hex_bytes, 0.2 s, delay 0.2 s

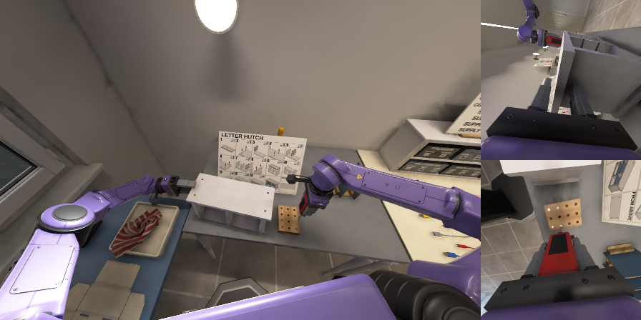R 247 555 271, 0 100 0, 13 0 99, 46. L -201 592 374, 100 0 -7, 0 100 0, 38. Base. Head -10 48. Camera 755, 0 74 67, 100 0 0

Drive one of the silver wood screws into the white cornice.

8008008008008008009DE800800800800800800FFF800800800800800
